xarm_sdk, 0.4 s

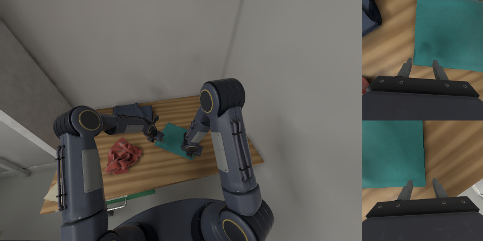R 430 -167 861, 20 -14 -97, -57 -82 0, 51. L 571 25 863, 24 -17 -96, -58 -82 0, 51. Base. Head -12 48. Camera 51 -18 1603, 65 -14 -75, -21 -98 0
right.set_servo_cartesian([430.0, -167.1, 861.1, 179.8, -14.4, -34.4])
right.set_gripper_position(390)
left.set_servo_cartesian([570.7, 25.2, 862.8, 179.8, -17.2, -35.1])
left.set_gripper_position(397)
base.move(0.0, 0.0, 0.0)
head.move(-12.0, 48.0)

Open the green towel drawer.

right.set_servo_cartesian([434.1, -192.5, 920.3, 179.0, -7.3, -21.4])
right.set_gripper_position(448)
left.set_servo_cartesian([557.9, 53.2, 919.8, 179.2, -9.6, -26.2])
left.set_gripper_position(444)
base.move(-0.1, 0.1, 0.0)
head.move(-12.1, 48.1)
